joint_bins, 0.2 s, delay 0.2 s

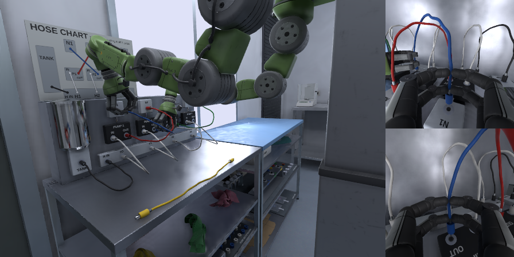R joints -6 21 51 37 154 133 53, 609 -52 982, -2 37 -93, 1 93 37, 1, tips 19 -9 131, 18 8 131, -18 10 131, -18 -9 131. L joints 2 26 70 19 85 -154 -18, 610 136 1095, -1 -31 -95, 0 95 -31, 1, tips 18 10 130, 18 -7 129, -18 -9 131, -18 9 130. Torso joints 749. Base. Camera -105 571 1163, 63 -75 -18, -77 -64 -5

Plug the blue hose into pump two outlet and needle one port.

128 134 123 125 130 125 129 0 128 128 128 128 128 128 128 128 128 128 128 128 128 135 120 128 126 131 125 0 128 128 128 128 128 128 128 128 128 128 128 128 128 128 128 128
